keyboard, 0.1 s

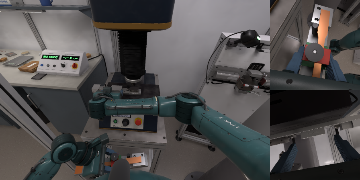R -114 390 450, 6 42 90, -100 -1 8, 80. L -76 502 158, 62 78 6, 11 0 -99, 44. Base. Head -6 40. Camera 584, 0 64 76, 100 0 0

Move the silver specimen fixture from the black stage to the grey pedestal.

R> d1 f4 w10 L> x40
